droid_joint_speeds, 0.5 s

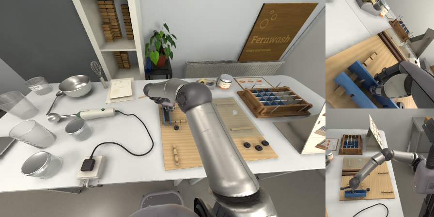R joints 115 -7 25 63 124 79 -46, 569 -87 42, 0 -1 -100, 0 -100 1, 1, tips 13 33 105, 20 46 106, 5 47 106, -8 34 55. Torso joints 843. Base. Head -6 49. Camera 129 -8 564, 66 -6 -75, -10 -100 0

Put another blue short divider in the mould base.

[0.27, 0.03, 0.04, 0.02, 0.10, 0.18, -0.16, 1.00, 0.003, 0.026, -0.012, -0.003, -0.009, -0.005, 0.000, -0.008, -0.007, 0.000, 0.000, -0.006, 0.000, 0.000, 0.000, 0.000, 0.00, 0.00]
